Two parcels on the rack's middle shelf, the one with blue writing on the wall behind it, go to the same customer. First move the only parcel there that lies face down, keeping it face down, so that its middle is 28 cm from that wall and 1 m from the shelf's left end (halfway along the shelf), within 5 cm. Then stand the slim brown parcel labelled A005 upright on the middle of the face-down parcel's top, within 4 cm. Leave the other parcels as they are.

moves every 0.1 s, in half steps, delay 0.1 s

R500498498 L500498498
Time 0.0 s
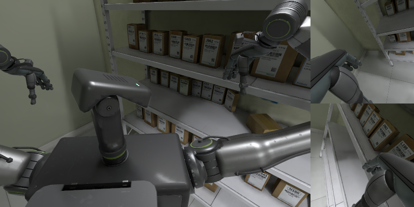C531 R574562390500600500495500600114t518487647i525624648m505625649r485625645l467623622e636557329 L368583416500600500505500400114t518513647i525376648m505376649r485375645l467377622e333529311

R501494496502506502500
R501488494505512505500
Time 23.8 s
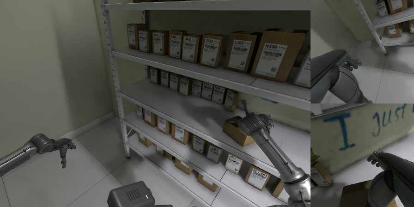C531 R622631429497560580600497506114t518462631i525649631m505649632r485649628l466641609e625646319 L368689415500600500505500400114t518513647i525376648m505376649r485375645l467377622e333634311

R535480610533494502500t500512508i500489509m500489509r500489508l500491508
R539486611533492502500i500489508m500489508r500489508l500490508
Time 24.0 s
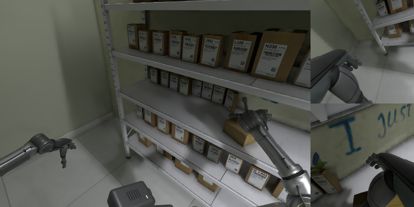C531 R624629437496555584600496507114t518467635i525643636m505644636r485644633l467637612e625645321 L368689416500600500505500400114t518513647i525376648m505376649r485375645l467377622e333634311

R539494609531490505500t500505503i500489507m500489507r500489507l500490507
R536502603530490507500t500502501i500489506m500489506r500489507l500490506
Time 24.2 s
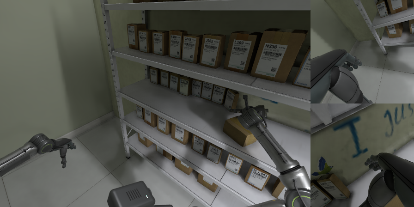C531 R629627450492545589599497510114t518475640i525634643m505635643r485635639l466629619e624643326 L368689415500600500505500400114t518513647i525376648m505376649r485375645l467377622e333634311

R528510593526490508500t500502501i500489506m500489505r500489504l500491505
R520516580522490508500t500505503i500489504m500489503r500489502l500493504
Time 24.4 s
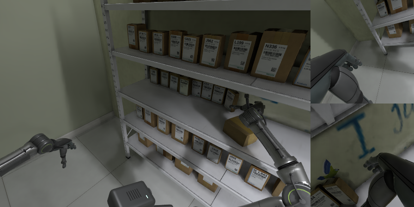C531 R631627457489539591599497513114t518477641i525629645m505630646r485629643l467624622e624643328 L368689416500600500505500400114t518513647i525376648m505376649r485375645l467377622e333634311

R511520565517492507500t500508504i500489502m500490501r500489500
R504520550515494506500t500510505i500491500m500490500r500490500l501497502
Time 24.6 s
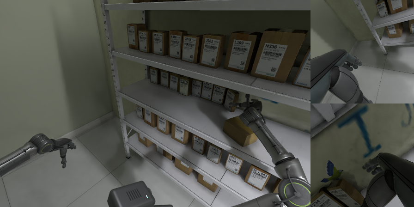C531 R633628466484531594599499517114t518480643i525620649m505621649r485620645l466618625e622641332 L368689416500600500505500400114t518513647i525376648m505376649r485375645l467377622e333634311

R499514533511496504500t500510504i500491500m500490500r500490500l501495502
Rt500511503i500491500m500490501r500490500l501494503
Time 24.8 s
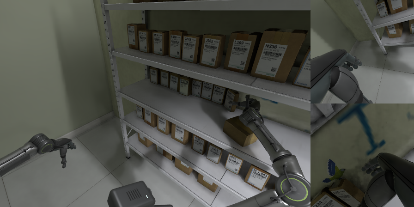C531 R633630470483528594598500518113t518484645i525615649m505616649r485615644l467616626e622641333 L368689416499600500505500400114t518513647i525376648m505376649r485375645l467377622e333634311

Rt500510501i500490500m500490500r500489500l500493503
Rt500508500i500490500m500489500r500494500l500493503
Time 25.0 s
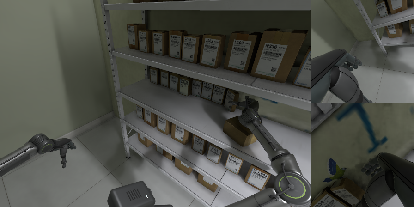C531 R633631472481526595598501519096t518493648i525607649m505608649r485607644l467612628e622641334 L368689416500600500505500400114t518513647i525376648m505376649r485375645l467377622e333634311

Rt500508500i500496500m500495500r500495500
R500500498t500509500i500496500m500496500r500497500l500495501
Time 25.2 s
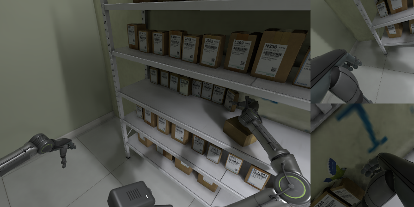C531 R633631472481525595598501519084t518499648i525601649m505601649r485602644l467607630e622641334 L368689415500600500505500400114t518513647i525376648m505376649r485375645l467377622e333634311

Rt500510500l500496500
Rt500506500i501500500m499500500l500497500
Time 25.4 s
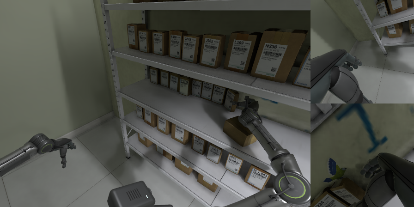C531 R633631472481525595598501519080t518503648i525600649m505600649r485600644l467605630e622641334 L368689415500600500505500400114t518513647i525376648m505376649r485375645l467377622e333634311

Ri500497500m500498500
Ri500499500m500499500
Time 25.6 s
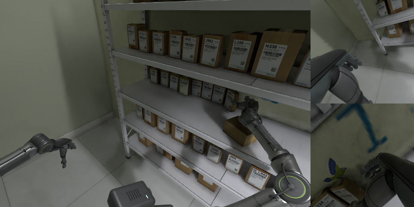C531 R633631472481526595598501519071t518509648i525598649m505598649r485600644l467602630e622641334 L368689415500600500505500400114t518513647i525376648m505376649r485375645l467377622e333634311

Rt500503500
R497496507i500499500
R495496527t500510500i500495500m500498500
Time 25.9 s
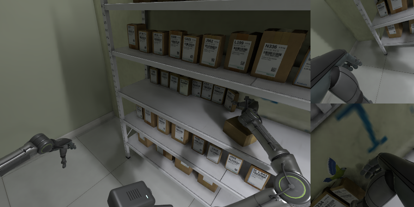C531 R633631472481525595598501519070t518510648i525598649m505598649r485600644l467602630e622641334 L368689415500600500505500400114t518513647i525376648m505376649r485375645l467377622e333634311

R488496547500500498500t500501500i500501500m500501500
R485498557t500500499m500501500
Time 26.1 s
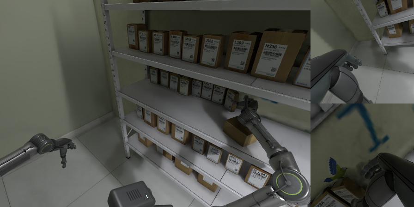C531 R633631475481525595598501519063t518515648i525595649m505597649r485600644l467602630e620638335 L368689415499600500505500400114t518513647i525376648m505376649r485375645l467377622e333634311

R485498555t500498500
R486498547
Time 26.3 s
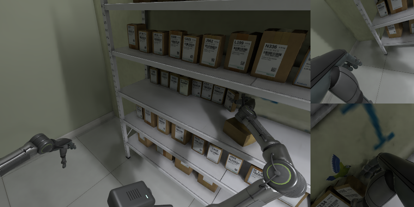C531 R631631482481526595598500519067t518513648i525598649m505598649r485600644l467602630e611630342 L368689416499600500505500400114t518513647i525376648m505376649r485375645l467377622e333634311

R490498534500500500500
R493498519
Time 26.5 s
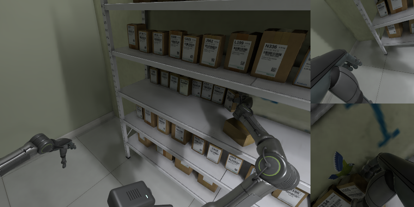C531 R630631485481526595598500519067t518513648i525598649m505598649r485600644l467602630e608628344 L368689416499600500505500400114t518513647i525376648m505376649r485375645l467377622e333634311

hold
hold
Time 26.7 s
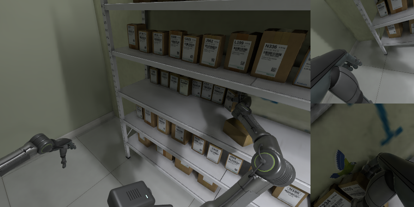C531 R630631486481526595598500519067t518513648i525598649m505598649r485599644l467602630e605626346 L368689416500600500505500400114t518513647i525376648m505376649r485375645l467377622e333634311

Rt500503500i500497500m500497500r500497500l500498500
Rt500505500i500495500m500495500r500495500l500496500
Ri500495500m500495500r500495500
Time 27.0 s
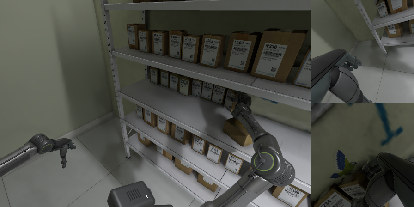C531 R630631486481526595598500519066t518514648i525598649m505598649r485599644l467601630e605626346 L368689415500600500505500400114t518513647i525376648m505376649r485375645l467377622e333634311

Rt500504500i500495500m500495500r500495500l500497500
Rt500504500i500495500m500495500r500495500l500497500
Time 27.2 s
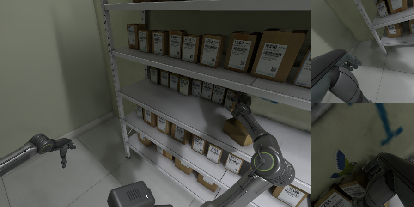C531 R630631486481526595598500519058t518518648i525593649m505593649r485594644l467598630e605626346 L368689415500600500505500400114t518513647i525376648m505376649r485375645l467377622e333634311

Rt500504500i500495500m500495500r500495500l500497500
Rt500504500i500495500m500495500r500495500l500497500
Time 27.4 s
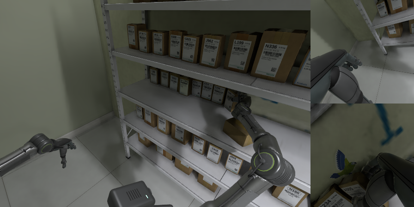C531 R630631486481526595598500519054t518519648i525591649m505591649r485592644l467596630e605626346 L368689415500600500505500400114t518513647i525376648m505376649r485375645l467377622e333634311

Rt500504500i500495500m500495500r500495500l500497500
Rt500504500i500495500m500495500r500495500l500497500
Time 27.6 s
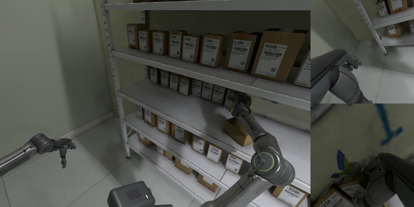C531 R630631486481526595598500519048t518522648i525588649m505588649r485589644l467594630e605626346 L368689415500600500505500400114t518513647i525376648m505376649r485375645l467377622e333634311

Rt500505500i500495500m500495500r500495500l500497500
Rt500505500i500495500m500495500r500495500l500497500
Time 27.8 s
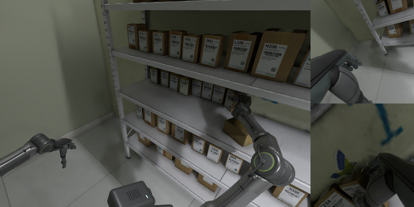C531 R630631486481526595598500519043t518524648i525585649m505585649r485586644l467592630e605626346 L368689415500600500505500400114t518513647i525376648m505376649r485375645l467377622e333634311

Rt500505500i500495500m500495500r500495500l500496500
Rt500505500i500495500m500495500r500496500l500496500
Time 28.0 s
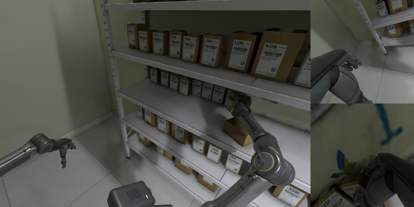C531 R630631486481526595598500519036t518527648i525581649m505581649r485582644l467591630e605626346 L368689415500600500505500400114t518513647i525376648m505376649r485375645l467377622e333634311

Rt500505500i500495500m500495500r500496500l500496500
Rt500501500i500494500m499500500r500496500l500496500
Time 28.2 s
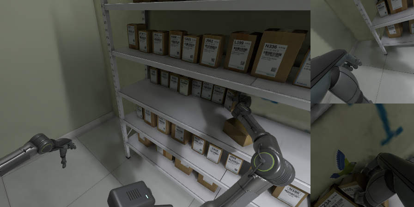C531 R630631486481526595598500519030t518530649i525578649m505578649r485579644l467587630e605626346 L368689415500600500505500400114t518513647i525376648m505376649r485375645l467377622e333634311

Rt500507498i500497499m500499499r500494500l500494500
Rt501515496i500495498m500497498r500497500l500491500
